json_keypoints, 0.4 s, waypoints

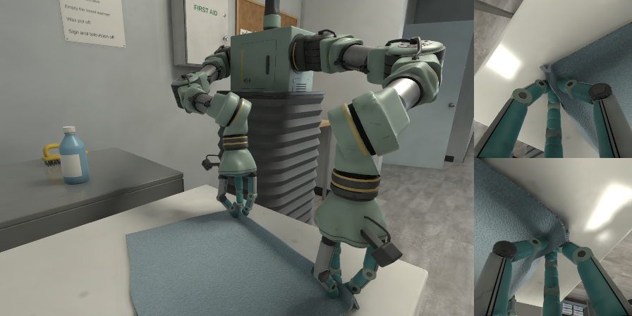R 445 245 16, 8 20 -98, -96 28 -2, 1, tips 0 -16 146, 3 1 147, -7 0 149. L 523 518 17, 2 0 -100, 96 -27 2, 1, tips 0 15 146, 5 -2 148, -5 -1 148. Camera 868 627 302, -70 -66 -26, -69 73 1
{"right": {"points": [436.1, 221.3, 133.6, 455.4, 242.0, 16.5, 435.4, 247.8, 16.1], "thumb": [0.0, -16.0, 145.7], "index": [2.5, 0.7, 147.3], "middle": [-6.7, 0.4, 149.2]}, "left": {"points": [520.4, 517.7, 136.5, 532.6, 514.8, 16.7, 512.6, 520.4, 16.4], "thumb": [0.0, 15.4, 145.9], "index": [4.7, -2.3, 148.3], "middle": [-4.5, -0.8, 148.1]}}

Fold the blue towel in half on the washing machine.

{"right": {"points": [423.5, 207.5, 163.8, 462.4, 222.0, 46.5, 399.5, 240.0, 46.1], "thumb": [0.0, 11.9, 127.9], "index": [-34.2, -20.1, 108.7], "middle": [35.1, -20.2, 107.4]}, "left": {"points": [486.8, 511.2, 156.6, 518.8, 502.3, 36.7, 455.6, 520.4, 36.4], "thumb": [0.0, -13.3, 127.2], "index": [-34.4, 19.7, 108.3], "middle": [34.3, 20.0, 108.3]}}
